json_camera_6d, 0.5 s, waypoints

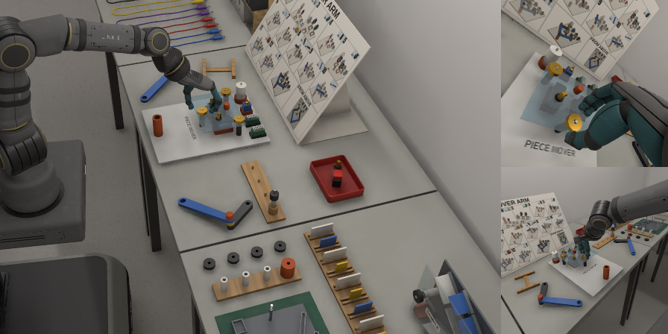R -119 -148 1645, -3 71 71, 100 7 -2, 38, tips 13 14 104, 18 64 105, 3 64 105. Camera 1134, 4 -71 -71
{"arm": {"position": [-0.119, -0.148, 1.645], "rotation": [0.062, -0.705, 0.707, 0.997, 0.068, -0.020], "gripper": 0.038, "thumb": [0.013, 0.014, 0.104], "index": [0.018, 0.064, 0.105], "middle": [0.003, 0.064, 0.105]}}

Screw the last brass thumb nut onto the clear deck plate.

{"arm": {"position": [-0.120, -0.143, 1.651], "rotation": [0.062, -0.705, 0.706, 0.997, 0.068, -0.020], "gripper": 0.037, "thumb": [0.012, 0.014, 0.105], "index": [0.018, 0.064, 0.105], "middle": [0.003, 0.064, 0.105]}}
